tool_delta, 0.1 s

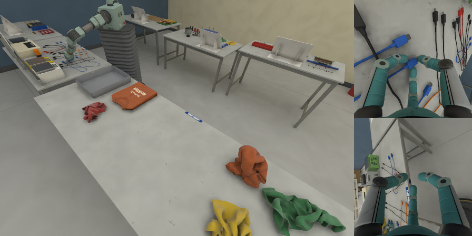R -1176 622 2411, -74 67 6, 67 74 -5, 27, tips 0 -21 146, 19 11 147, -18 11 147. L -1260 825 1731, -64 71 31, -64 -71 30, 26, tips 0 21 147, 18 -10 146, -18 -11 146. Base. Camera 845, 4 71 70, 100 -5 0

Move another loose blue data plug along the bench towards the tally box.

R500500499500500500499i500499500m500500500 L499498507500500500501t500500500i500500500m500500500 B500500500
